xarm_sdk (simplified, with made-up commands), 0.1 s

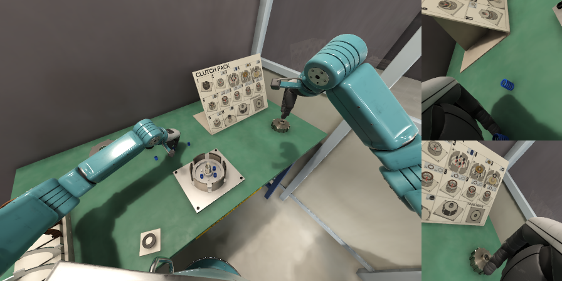R 557 -190 248, 4 -1 -100, 98 -17 4, 9, tips 15 30 125, 15 63 126, 6 44 74. L 556 221 18, 6 17 -98, -95 32 0, 2, tips 15 -35 124, 15 -60 126, 7 -44 74. Base. Camera 136 8 546, 67 7 -74, 10 -100 0
right.set_servo_cartesian([557.2, -189.6, 248.2, 177.5, 0.2, 80.0])
right.set_gripper_position(78)
right.move_thumb(14.8, 29.8, 124.7)
right.move_index(15.5, 63.3, 125.8)
right.move_middle(6.2, 43.9, 74.0)
left.set_servo_cartesian([556.3, 220.7, 18.4, -180.0, 10.1, -108.6])
left.set_gripper_position(21)
left.move_thumb(15.1, -34.5, 124.5)
left.move_index(15.5, -60.1, 125.8)
left.move_middle(6.6, -43.7, 74.0)
base.move(0.0, 0.0, 0.0)

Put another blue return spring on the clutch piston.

right.set_gripper_position(77)
right.move_thumb(14.7, 29.9, 124.7)
right.move_index(15.0, 63.4, 125.8)
right.move_middle(6.1, 43.9, 74.1)
left.set_servo_cartesian([556.3, 220.8, 18.6, -180.0, 10.1, -108.6])
left.set_gripper_position(0)
left.move_thumb(15.1, -38.5, 123.5)
left.move_index(15.4, -58.0, 124.6)
left.move_middle(6.6, -43.7, 71.0)
base.move(0.0, -0.2, 0.0)
